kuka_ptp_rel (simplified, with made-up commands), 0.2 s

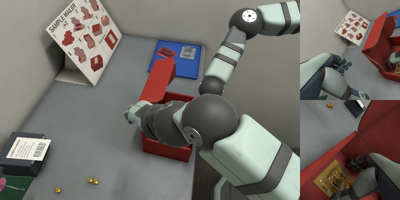R joints 86 -7 60 70 56 31 -8, 538 49 791, 0 0 -100, 100 -4 0, 69, tips 13 -1 105, 18 80 106, 4 80 105, -11 80 102. L joints 90 51 112 84 70 -9 -88, 572 210 1052, -4 -19 -98, -79 60 -9, 70, tips 12 2 105, 18 -80 105, 3 -81 105, -11 -81 102. Torso joints 748. Base. Camera 507 538 1504, 13 -67 -73, -98 -21 2

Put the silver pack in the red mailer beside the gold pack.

R: PTP_REL {A1 3.19, A2 0.88, A3 2.21, A4 3.95, A5 3.84, A6 -0.60, A7 2.71}
